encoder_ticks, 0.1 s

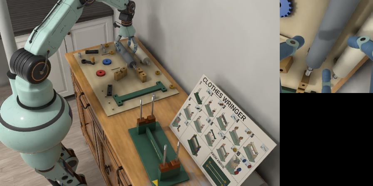R joints -27 48 76 -4 53 35, 540 272 93, -1 -3 -100, 99 -10 0, 80, tips 0 -49 147, 41 24 147, -41 23 147. Torso joints 322. Base. Camera -50 -1070 1061, 33 67 -67, 90 -44 1
1741,2600,2913,2007,2652,2446,80,0,-49,147,41,24,147,-41,23,147,322,0,0,2048

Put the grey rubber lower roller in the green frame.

1725,2643,2856,2020,2657,2404,81,0,-49,147,43,24,147,-42,24,147,322,0,0,2048
